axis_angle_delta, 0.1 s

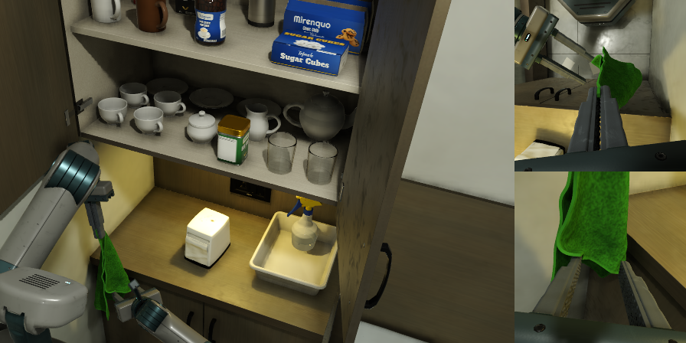R 571 182 38, 52 72 -47, 81 -59 0, 50. L 592 262 241, -16 -22 -96, -15 97 -20, 3. Camera -364 -516 1313, 78 24 -57, 34 -94 7

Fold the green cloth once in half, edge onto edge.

right position: 0.0 0.0 0.0
left position: 0.0 0.0 0.0; rotation: 0.24 0.13 0.96 0.1; gripper: 0.4
